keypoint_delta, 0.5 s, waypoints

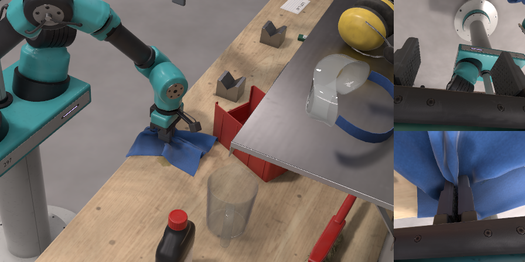R 0 1148 1278, 0 100 0, -48 0 -87, 3. L 39 816 1508, 0 100 0, -50 0 -87, 94. Camera 2061, 5 66 75, 100 -8 0

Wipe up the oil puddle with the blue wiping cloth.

R460502441496500497500500505 L500500500
